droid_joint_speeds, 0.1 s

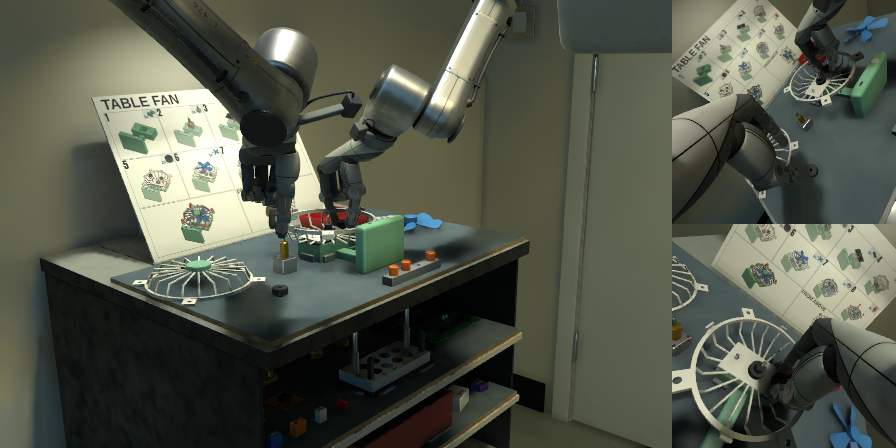R joints 83 33 -125 100 20 -49 125, 632 -62 62, 0 -1 -100, 99 12 0, 6, tips 16 33 134, 17 64 135, 7 47 73, -11 44 65. L joints 78 55 -125 125 2 -51 114, 520 145 113, 0 0 -100, -94 35 0, 17, tips 15 -27 134, 16 -74 136, 7 -47 80, -11 -43 71. Torso joints 834. Camera -245 675 346, 75 -62 -25, -64 -77 -2

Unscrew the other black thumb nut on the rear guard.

[-0.16, 0.28, 0.11, -0.56, -1.02, 1.80, -1.10, 1.00, 0.000, 0.000, 0.000, 0.000, 0.000, 0.000, 0.001, 0.001, -0.018, 0.000, 0.001, -0.009, 0.00, 0.00, 0.00, 0.01, 0.00, 0.00, 0.00, 0.83, 0.000, 0.000, 0.000, 0.000, 0.000, 0.000, 0.000, 0.000, 0.000, 0.000, 0.000, 0.000, -0.002]
